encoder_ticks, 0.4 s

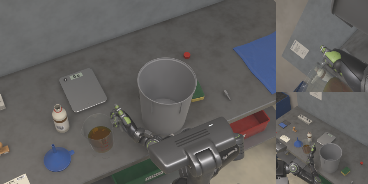R joints 131 131 21 121 -85 31 49, 465 -330 183, 88 44 17, 45 -89 3, 0, tips 60 88 73, 24 54 70, 6 56 69, -14 52 65, -33 49 59. Torso joints 836. Camera 42 505 1637, 20 -56 -81, -94 -33 0
3537,3535,2282,3427,1080,2405,2608,0,60,88,73,24,54,70,6,56,69,-14,52,65,-33,49,59,836

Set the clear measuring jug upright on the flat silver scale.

3444,3508,2523,3546,1388,2307,2425,0,55,90,72,25,54,67,6,56,66,-14,52,63,-33,49,59,834
